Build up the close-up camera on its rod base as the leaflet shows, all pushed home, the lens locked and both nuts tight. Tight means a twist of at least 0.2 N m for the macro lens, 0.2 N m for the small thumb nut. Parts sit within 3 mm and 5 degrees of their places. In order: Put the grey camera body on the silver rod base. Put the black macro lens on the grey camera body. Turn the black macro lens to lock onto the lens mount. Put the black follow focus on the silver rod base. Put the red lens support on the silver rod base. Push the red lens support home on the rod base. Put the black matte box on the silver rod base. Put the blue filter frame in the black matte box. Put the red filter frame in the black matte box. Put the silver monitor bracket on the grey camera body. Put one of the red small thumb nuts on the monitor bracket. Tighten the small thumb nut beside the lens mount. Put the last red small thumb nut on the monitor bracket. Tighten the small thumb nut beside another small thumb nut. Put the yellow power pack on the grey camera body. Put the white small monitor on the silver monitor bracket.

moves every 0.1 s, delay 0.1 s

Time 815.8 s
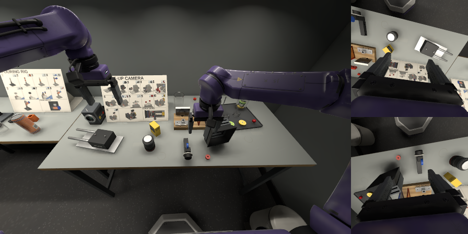C545 R527598330500600500400500496094e598533286 L434569340500600500400500496094e396525267

hold
R500497500 L500497500
R500491500e500491500 L500491500e500491500
R500481500e500482500 L500482500e500482500
R500473500e500475500 L500473499e501474500
R500470499e500473499 L500470499e502473499
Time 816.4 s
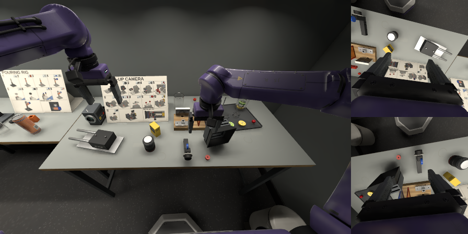C545 R527598330500600500400500496094e598532285 L434569340500600500400500496094e396525266

R500472499e500474499 L500471499e501474500
R500474500e500474499 L500473500e501475500
R500476500e500475500 L500476500e500476500
R500480500e500477501 L500480501e499477501
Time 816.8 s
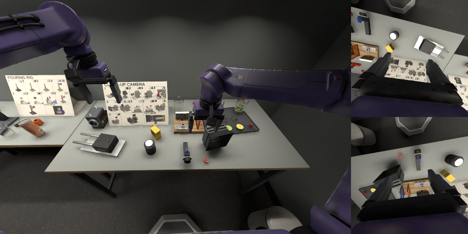C545 R527596330500600500400500496094e598532285 L434567340500600500400500496094e396524266

R500488500e501484502 Le497484501
L500496500
hold
hold
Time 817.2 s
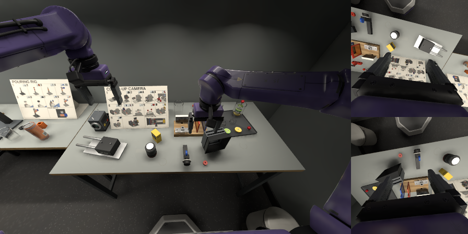C545 R527598330500600500400500496094e598533286 L434570341500600500400500496094e396525267

L500499500
hold
hold
R500500501501500500500
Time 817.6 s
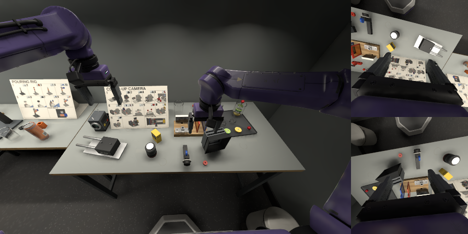C545 R527598330500600500400500496094e598533286 L434569340500600500400500496094e396525267

R500500504502502500500
R501500509505504501500
R501499515508506502500
R502498521512508503500e504498495
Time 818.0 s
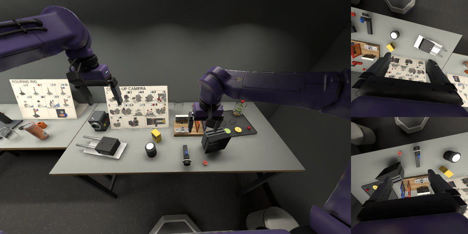C545 R527598332500600504400500499094e598533286 L434569340500600500400500496094e396525266

R502496526515510505500e504497493
R502494531517512507500e506497492
R501491535519514509500e507499492
R500487539521514511500e508499491
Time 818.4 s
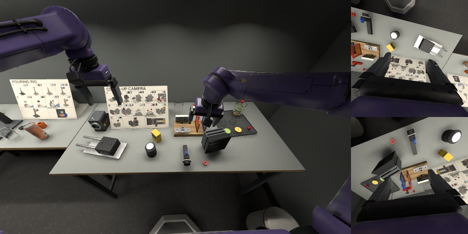C545 R528597342495597522401492511094e600532284 L434569341500600500400500496094e396525267

R499482541523515514500e509499489
R497476541525514518500e510499488
R494471539525513522500e512499487
R491464536525510525500e512500486
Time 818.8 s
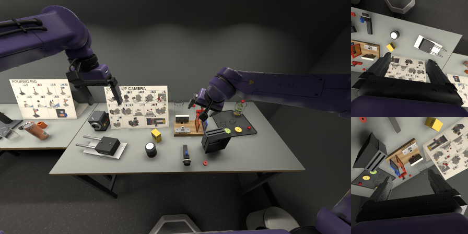C545 R527590357484585550408469524094e602532280 L434569340500600500400500496094e396525266

R488458532524507528500e512500486
R484453525523502531500e513501485
R480448517522497533500e513502485
R476445506520490533500e513503485
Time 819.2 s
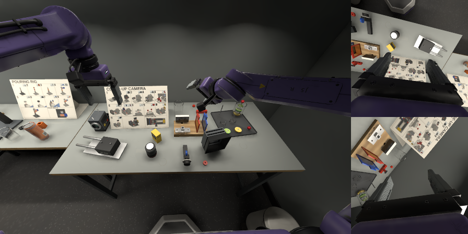C545 R523575368464558573427434516094e606532276 L434569340500600500400500496094e396525267

R474444494517484530500e512504486
R472447481514477526500e512504487
R473454469512472521500e512505488
R475465458509468515500e511506489
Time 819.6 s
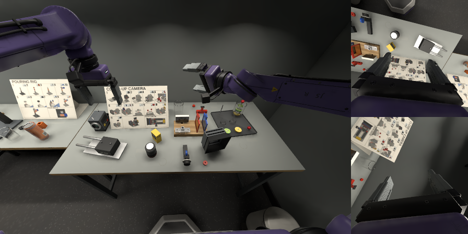C545 R513556365434524571455411488094e610532270 L434569341500600500400500496094e396525267

R480477450506466507500e510506490
R486493444503464499500e509506491
R495509442500465491500e508506492
R505523443497467485500e507505492
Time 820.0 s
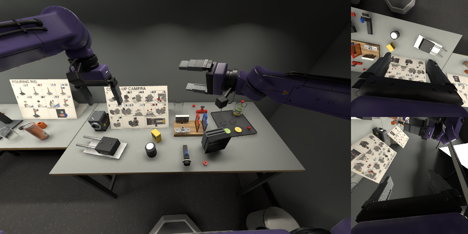C545 R506549347409514539472410467094e614534266 L434569340500600500400500496094e396525267

R517535448496470478500e507505493
R528543455495474472500e506505494
R539549465495479468500e505504495
R549551474496484464500e504503495
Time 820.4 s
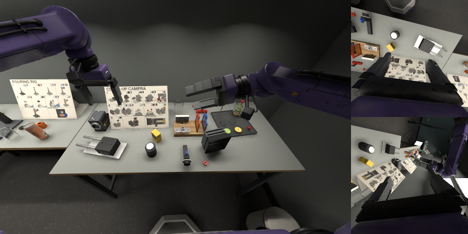C545 R513561329408540504462417459094e617536263 L434569341500600500400500496094e396525267

R557549483497489462500e504503495
R563545491498493462500e503503496
R567538499499497462500e502502497
R568531504501499463500e502502498
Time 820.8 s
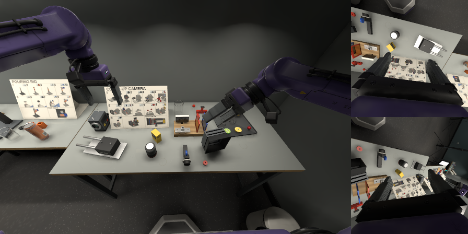C545 R533578323435576492434439456094e619538261 L434569340500600500400500496094e396525267

R567524507502501465500e501501498
R564517509502503468500e501500498
R559511509503504472500e501500498
R552506509503505475500e501500498
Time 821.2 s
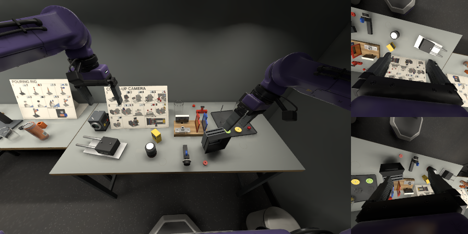C545 R557586326471595495415471457094e620540260 L434569340500600500400500496094e396525267

R544503508503504479500e500500499
R535501507503504483500e499500500
R526499505502503487500e500500500
R516499503501502492500
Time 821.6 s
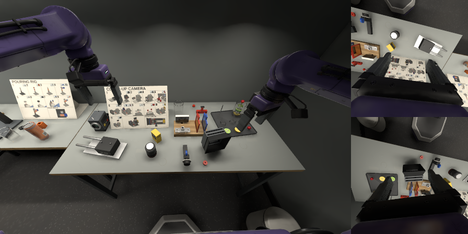C545 R572588328494600499408495461094e621540259 L434569340500600500400500496094e396525267

R508499502
R503500501500500498500
hold
hold
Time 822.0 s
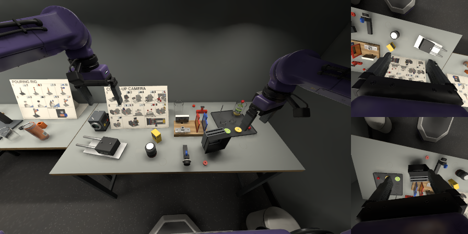C545 R575587329500600500408500462094e621540259 L434569340500600500400500496094e396525267

hold
B500500498
B500500492
B500500485
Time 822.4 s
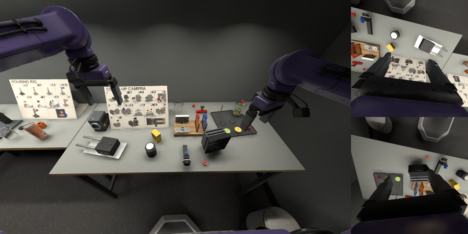C545 R575587329500600500408500462094e621540260 L434569340500600500400500496094e396525266

B500500478
R501500499 B500500471
L502500500 B500500464
R501500499 B500500459
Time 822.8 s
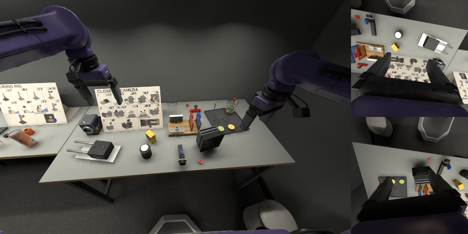C545 R575587329500600500408500462094e620540261 L434569340500600500400500496094e395525265

B500500453
B500500447
B500500442
L501499500 B500500438
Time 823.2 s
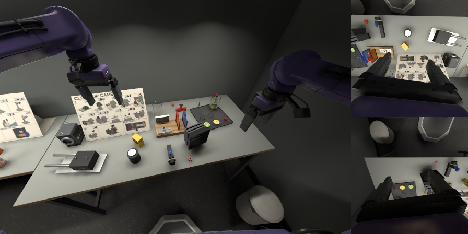C545 R575587329500600500408500462094e620540262 L435569341500600500400500496094e395525264

R501500499 B500500433
R501500499500501500500 B500500428
B500500424
L501500500 B500500421
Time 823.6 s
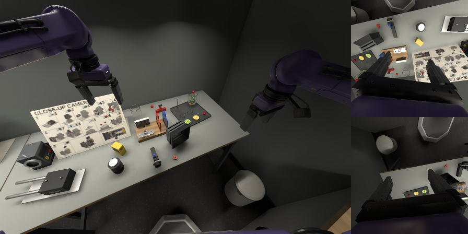C545 R575587329500600500407500462094e620540262 L435569341500600500400500496094e395525264

B500500419
B500500417
B500500415
B500500413
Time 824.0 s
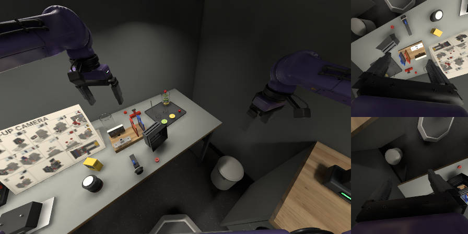C545 R575587329500600499407500462094e620540263 L435569341500600500400500496094e395525263

R501499499 B500500412
B500500412
B500500413
B500500414
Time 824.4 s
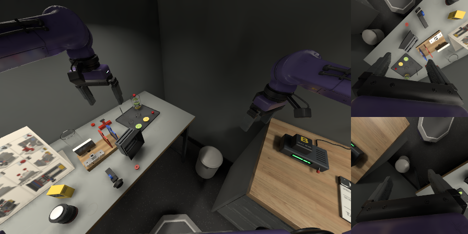C545 R576587329500600499407500462094e620540263 L435569341500600500400500496094e395525263

B500500415
R499500500 B500500417
B500500420
B500500424
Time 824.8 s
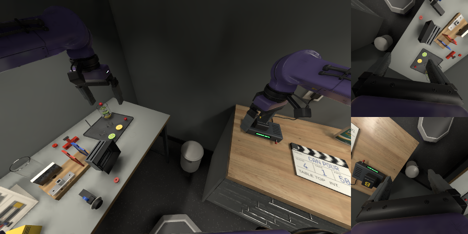C545 R576587329500600499407500462094e620540262 L435569341500600500400500496094e395525264

B500500427
B500500431
L499500499 B500500435
B500500440
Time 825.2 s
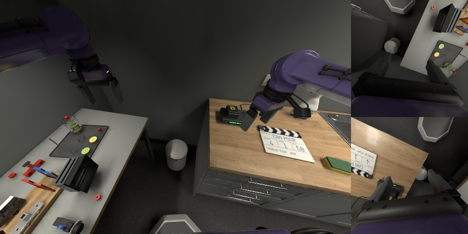C545 R576587329500600500407500462094e620540262 L435569341500600500400500496094e395525264

B500500446
B500500451
R499500500 B500500457
B500500463
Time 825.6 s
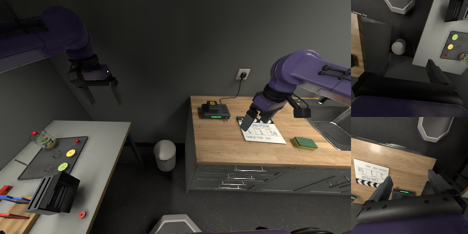C545 R576587329500600500407500462094e620540261 L435569341500600500400500496094e395525265

R499500500 L499500500 B500500470
B500500476
R499499500 L498500499 B500500483
R498499501500499500500 L498500499 B500500489
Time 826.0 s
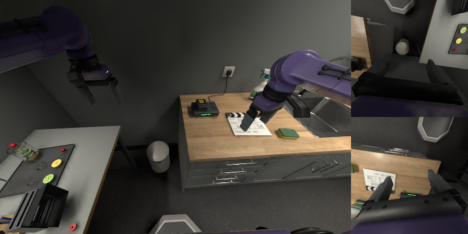C545 R575587329500600500407500462094e621540260 L434569341500600500400500496094e396525266

hold
B495500499
B487500501
B477500501
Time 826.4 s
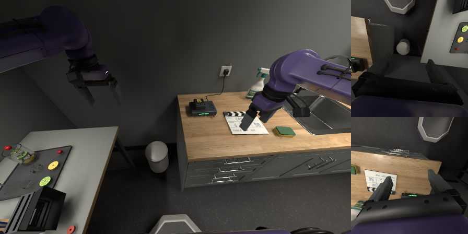C545 R575588329500600499408500462094e621540259 L434570340500600500400500496094e396525266

B469500501
B461500500
B453500500
B447500500
